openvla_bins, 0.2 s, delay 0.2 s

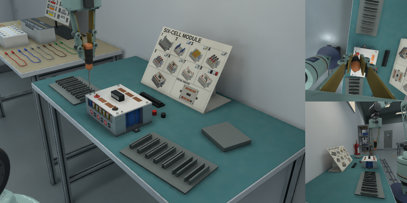R -249 -189 1203, 0 89 46, 77 -30 57, 28. Camera 668, 0 -89 -46

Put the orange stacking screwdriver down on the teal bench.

128 129 127 128 82 104 21
